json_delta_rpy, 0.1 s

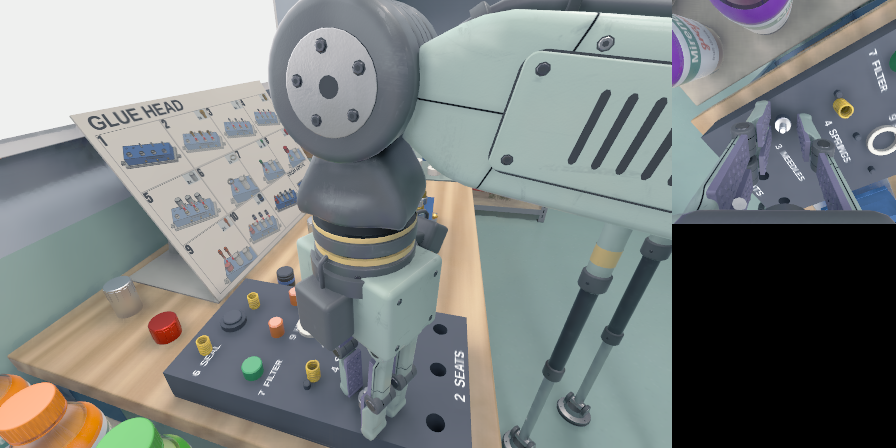R 741 -42 18, 0 0 -100, 26 -96 0, 26. Base. Camera 828 105 277, -37 -80 -48, -89 45 -6

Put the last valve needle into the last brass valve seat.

{"arm": {"grip": 0.07}}
